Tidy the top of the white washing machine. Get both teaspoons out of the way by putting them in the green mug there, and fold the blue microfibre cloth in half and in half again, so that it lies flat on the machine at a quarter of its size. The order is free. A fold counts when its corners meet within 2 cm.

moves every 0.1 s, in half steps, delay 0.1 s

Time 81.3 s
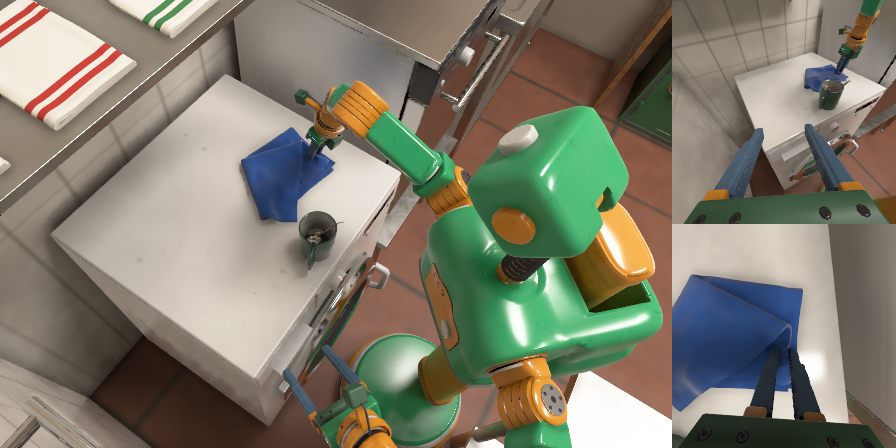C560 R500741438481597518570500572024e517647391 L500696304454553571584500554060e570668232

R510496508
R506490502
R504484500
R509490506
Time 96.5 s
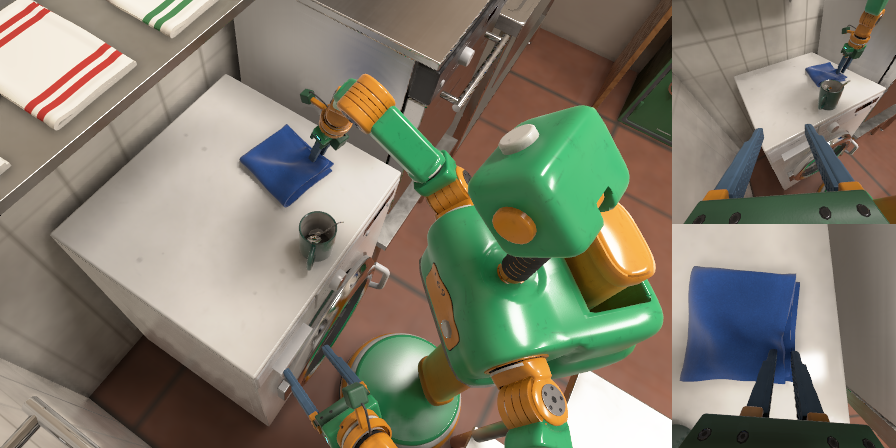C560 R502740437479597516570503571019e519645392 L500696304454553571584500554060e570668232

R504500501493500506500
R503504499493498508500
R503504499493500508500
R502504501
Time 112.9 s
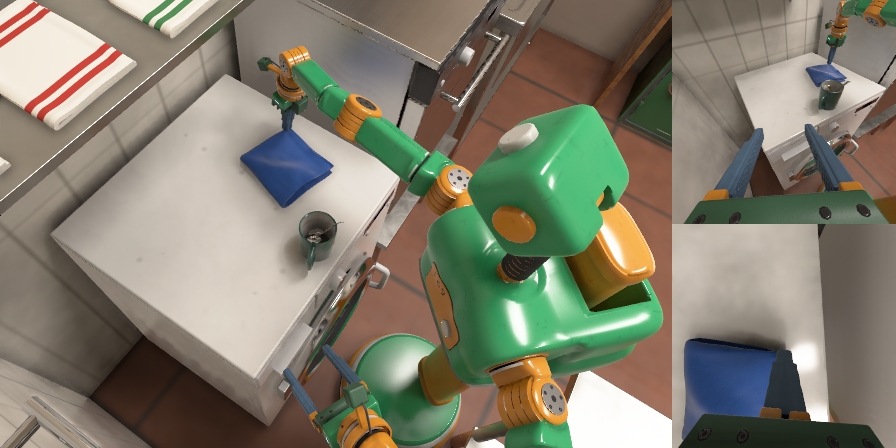C560 R483740457491599510570499572000e520675410 L500696304454553571584500554060e570668232

hold
R502502501
hold
hold
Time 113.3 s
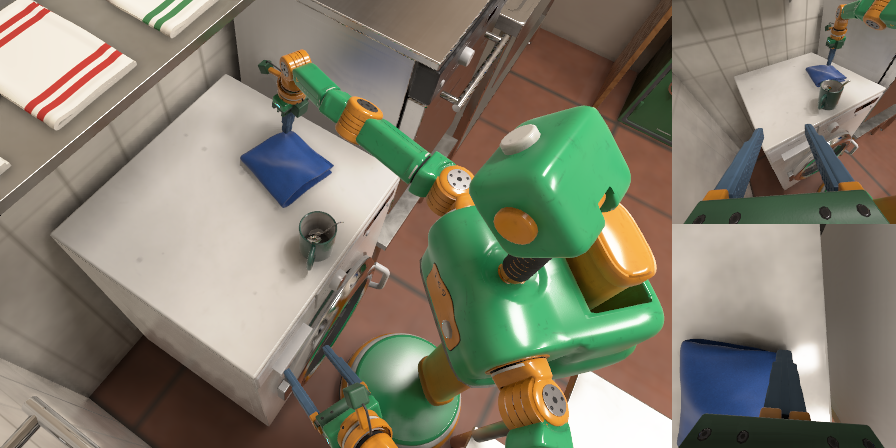C560 R483741457490599510570500572000e520677411 L500696303454553571584500554060e570668232

hold
hold
R503480497500500500510
R504460495501500503525
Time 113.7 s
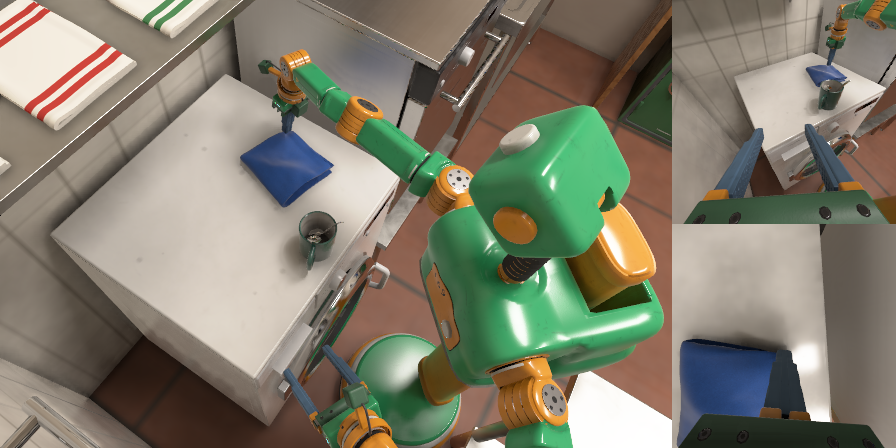C560 R483740457490599510570500572008e520676411 L500696304454553571584500554060e570668232

R511450489504500506500
R519448480508500507527
R527446470510500508500
R537444461512500509518
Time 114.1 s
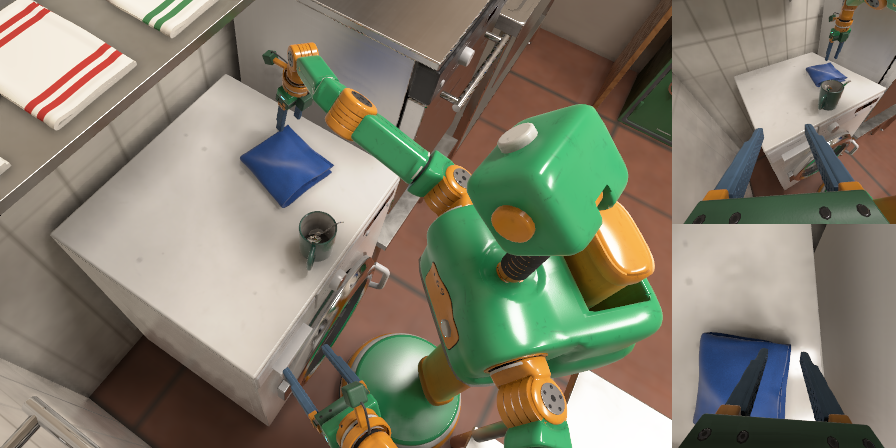C560 R485731454485598513570501572052e516663402 L500696304454553571584500554060e570668232

R548444455510500508500
R552448450507500505512e523426438
R553454448
R553456448
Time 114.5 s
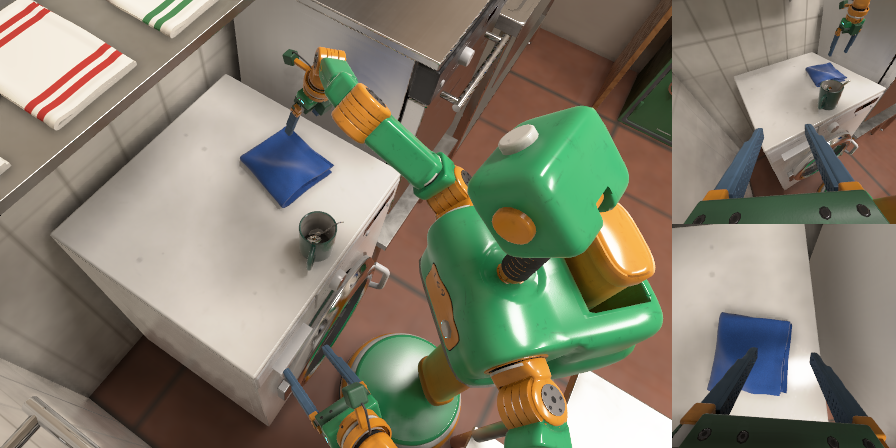C560 R494720445479596520570500572076e517645388 L500696304454553571584500554060e570668232

R542468461
R521486480
hold
hold
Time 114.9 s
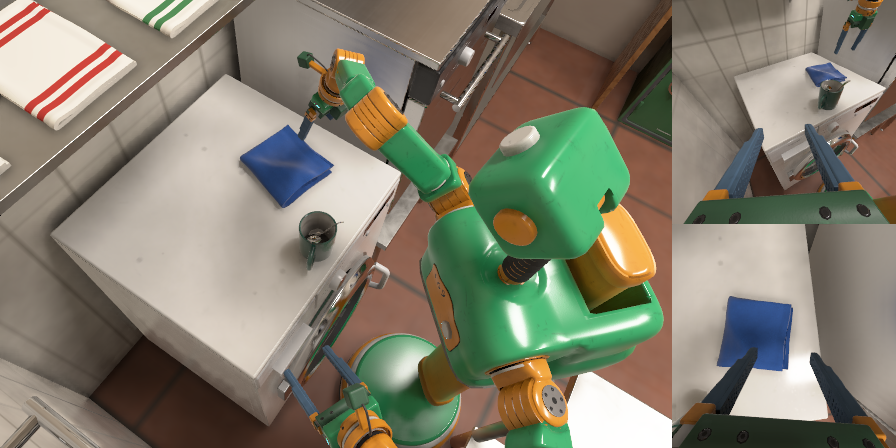C560 R500715438480596520570500572076e522638379 L500696303454553571584500554060e570668232

hold
hold
hold
hold
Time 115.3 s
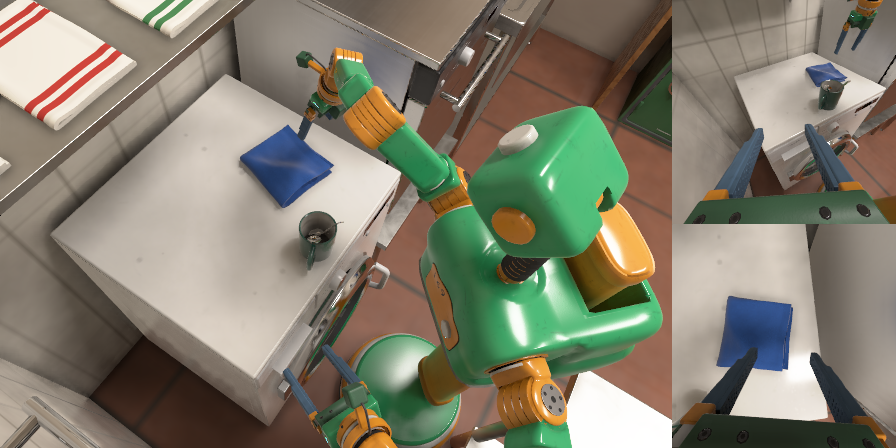C560 R500715438480596519570500572076e521638380 L500696304454553571584500554060e570668232

hold
R503500499
hold
hold
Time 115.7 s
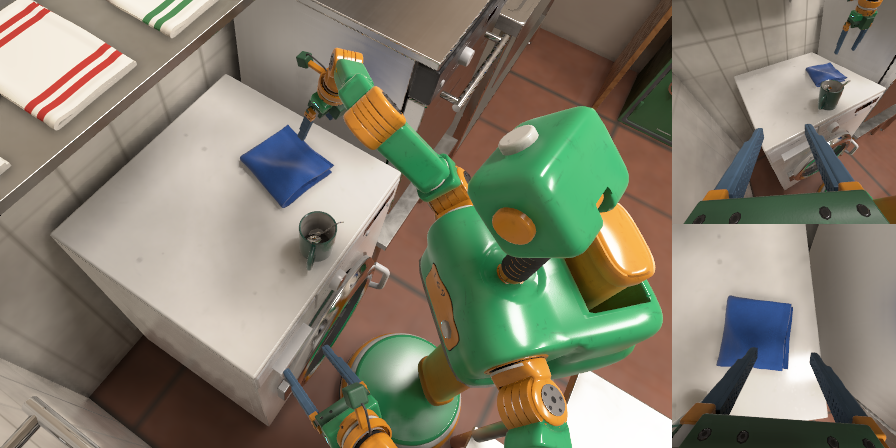C560 R500715438480596519570500572076e522638380 L500696304454553571584500554060e570668232

hold
hold
hold
hold
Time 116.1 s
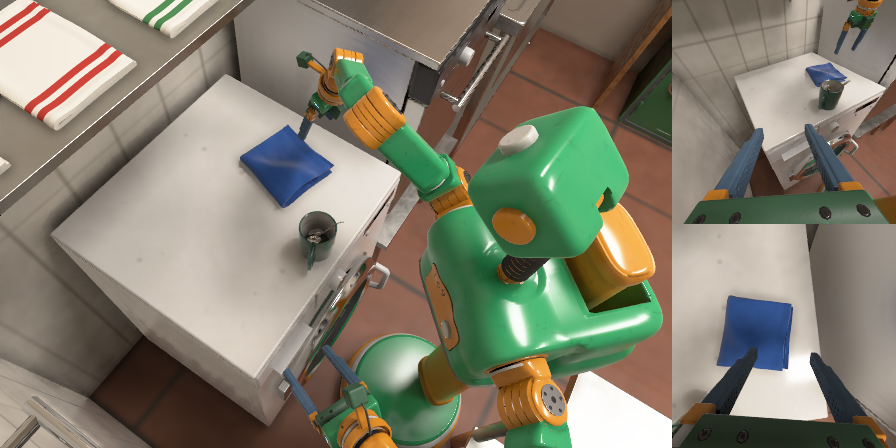C560 R500715438480596519570500572076e522638380 L500696304454553571584500554060e570668232

done
